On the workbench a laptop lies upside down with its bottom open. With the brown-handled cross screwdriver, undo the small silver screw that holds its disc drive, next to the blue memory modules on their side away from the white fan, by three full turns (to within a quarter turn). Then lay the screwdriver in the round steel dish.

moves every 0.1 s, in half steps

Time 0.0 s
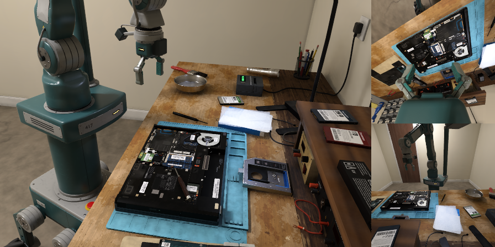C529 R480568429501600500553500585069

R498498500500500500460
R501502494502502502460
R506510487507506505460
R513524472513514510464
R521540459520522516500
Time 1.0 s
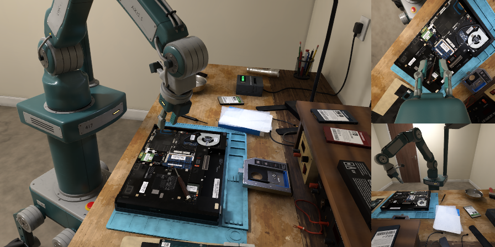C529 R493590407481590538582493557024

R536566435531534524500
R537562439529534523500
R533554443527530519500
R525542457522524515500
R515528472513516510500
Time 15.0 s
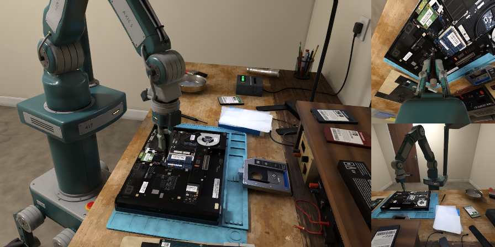C529 R490604410500600500578500563009

R494506497502388500500
R494506497502388500500
R496506499500388500500
R498506498500388500500
R500506498500386502500
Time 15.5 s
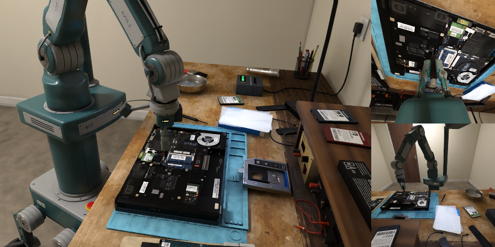C529 R490604409500600500475500597009

R498506498500386500500
R500506498500388500500
R500506498502388500500
R500506498502386500500
R500506502500388500500
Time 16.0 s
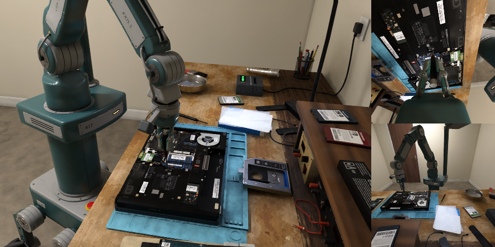C529 R490604408500600500407500536009

R502506502500388500500
R500506502500394500500
R500506502502434500500
R498506502500476500500
hold
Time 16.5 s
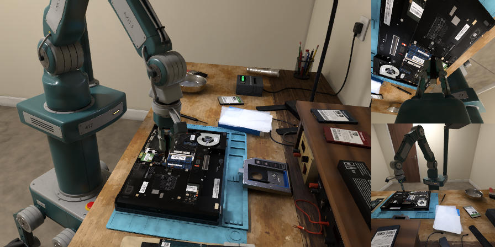C529 R491604408500600500410500457009

R496506502500498500500
hold
hold
hold
R496494502
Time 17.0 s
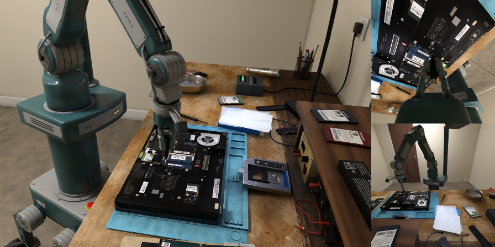C529 R491604408501600499410500456009

R498484500502506502500
R496484500500540500500
R494492501500576500500
R494496501500594500500
R494496501500596500500
